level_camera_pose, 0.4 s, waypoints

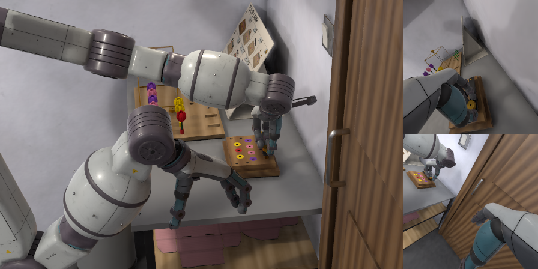R -15 810 1118, 0 100 0, 91 0 42, 119, tips 21 -13 152, 30 130 154, 6 130 155. L 156 986 1675, 1 100 0, 32 0 -95, 23, tips 22 -35 153, 34 -80 155, 9 -76 153. Base. Camera 1068, -2 49 87, 100 3 0
R496703529500600500591500542119t500500500i500500500m500500500 L539746669501600500532500405023t500500500i500500500m500500500 B500500500

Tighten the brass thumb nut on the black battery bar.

L538746669500600501523501403017t500493499i500505500m500501500
